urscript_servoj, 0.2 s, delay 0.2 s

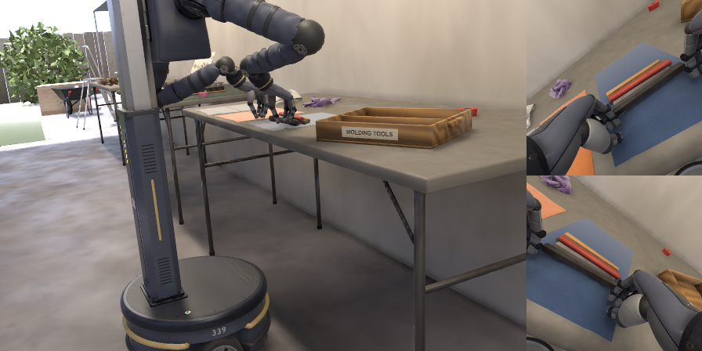R joints 59 41 -111 133 5 -86 110, 351 -100 832, 2 8 -100, 100 -3 2, 6, tips 15 37 124, 22 59 126, 4 56 125, -13 60 122, -28 62 109. L joints -14 14 -32 132 -13 -78 34, 355 89 831, 2 -9 -100, -100 3 -2, 11, tips 15 -34 124, 21 -60 126, 4 -59 125, -12 -59 122, -28 -61 109. Torso joints 738. Base. Camera -418 -1678 1086, 39 89 -25, 91 -42 -8
servoj([1.0237, 0.7123, -1.9422, 2.3208, 0.0890, -1.4963, 1.9220]) # right
rq_move(239) # right
set_thumb([0.015, 0.037, 0.124]) # right
set_index([0.022, 0.059, 0.126]) # right
set_middle([0.004, 0.056, 0.125]) # right
set_ring([-0.013, 0.060, 0.122]) # right
set_little([-0.028, 0.062, 0.109]) # right
servoj([-0.2491, 0.2408, -0.5505, 2.3027, -0.2258, -1.3588, 0.5950]) # left
rq_move(227) # left
set_thumb([0.015, -0.034, 0.124]) # left
set_index([0.021, -0.060, 0.126]) # left
set_middle([0.004, -0.059, 0.125]) # left
set_ring([-0.012, -0.059, 0.122]) # left
set_little([-0.028, -0.061, 0.109]) # left
set_torso([0.738])
set_base([0.000, 0.000, 0.0000])

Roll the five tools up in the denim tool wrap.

servoj([1.0093, 0.7005, -1.9799, 2.3136, 0.0384, -1.5129, 1.9481]) # right
rq_move(133) # right
set_thumb([0.015, 0.013, 0.124]) # right
set_index([0.021, 0.081, 0.125]) # right
set_middle([0.004, 0.079, 0.125]) # right
set_ring([-0.012, 0.077, 0.122]) # right
set_little([-0.029, 0.079, 0.109]) # right
servoj([-0.2815, 0.2555, -0.5594, 2.3031, -0.2587, -1.3283, 0.6062]) # left
rq_move(131) # left
set_thumb([0.015, -0.013, 0.125]) # left
set_index([0.021, -0.080, 0.126]) # left
set_middle([0.004, -0.080, 0.125]) # left
set_ring([-0.012, -0.078, 0.121]) # left
set_little([-0.029, -0.078, 0.110]) # left
set_base([0.000, 0.000, -0.0001])
